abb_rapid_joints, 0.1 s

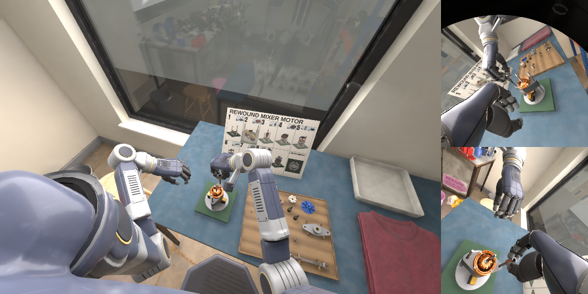R joints -50 28 19 82 17 -79 -44, 423 145 167, 4 3 -100, 26 96 4, 5, tips 15 35 124, 24 55 125, 6 56 126, -10 42 57, -22 41 52. L joints 48 8 -2 99 52 -114 -89, 350 286 154, 10 -18 -98, -46 87 -21, 19, tips 15 -30 125, 21 -64 125, 4 -65 126, -12 -65 122, -28 -67 109. Torso joints 709. Base. Camera 105 28 765, 60 22 -77, 34 -94 0
T_ROB_R: MoveAbsJ [-49.7,27.9,19.2,82.3,17.0,-78.7,-44.0], vmax, fine, tool0;
T_ROB_R: g_MoveTo 5.0;
T_ROB_R: Set_thumb [15.1,35.4,124.0];
T_ROB_R: Set_index [23.6,55.2,125.0];
T_ROB_R: Set_middle [5.9,55.7,125.6];
T_ROB_R: Set_ring [-9.7,42.2,56.5];
T_ROB_R: Set_little [-21.6,41.3,51.6];
T_ROB_L: MoveAbsJ [48.1,7.5,-2.0,99.1,52.1,-114.1,-89.1], vmax, fine, tool0;
T_ROB_L: g_MoveTo 19.4;
T_ROB_L: Set_thumb [15.0,-29.9,124.6];
T_ROB_L: Set_index [21.0,-63.9,125.3];
T_ROB_L: Set_middle [4.1,-64.5,125.5];
T_ROB_L: Set_ring [-12.4,-65.2,121.7];
T_ROB_L: Set_little [-27.6,-67.4,109.5];
Set_torso [708.9];
Set_base [0.0,0.0,0.0];

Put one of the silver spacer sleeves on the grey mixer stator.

T_ROB_R: MoveAbsJ [-49.8,27.4,19.1,81.8,17.2,-77.8,-44.3], vmax, fine, tool0;
T_ROB_R: g_MoveTo 0.0;
T_ROB_R: Set_thumb [14.7,42.6,121.9];
T_ROB_R: Set_index [22.9,51.8,123.8];
T_ROB_R: Set_middle [6.4,51.8,123.9];
T_ROB_R: Set_ring [-9.8,42.4,56.3];
T_ROB_R: Set_little [-21.2,41.3,51.6];
T_ROB_L: Set_thumb [15.1,-29.5,124.7];
T_ROB_L: Set_index [21.0,-64.1,125.3];
T_ROB_L: Set_middle [4.1,-64.4,126.1];
T_ROB_L: Set_ring [-12.5,-65.7,121.7];
T_ROB_L: Set_little [-27.5,-67.3,109.4];
Set_base [-0.1,-0.1,0.0];
